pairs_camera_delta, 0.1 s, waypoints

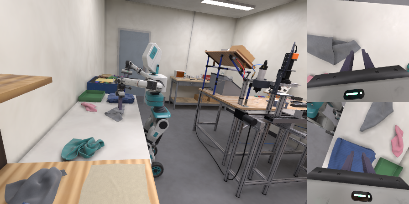R -359 -241 1970, -17 98 7, -87 -12 -48, 32. L -314 54 1448, -11 95 30, 37 32 -87, 32. Base. Camera 1455, 9 -95 -29

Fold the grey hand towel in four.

R: position x=-2 y=+15 z=-24 rotation rx=-0.8 ry=+7.2 rz=+0.0 | L: position x=+0 y=+5 z=-1 rotation rx=-0.5 ry=+3.5 rz=+2.1 | base forward=+0 left=+0 turn_left=+0.0
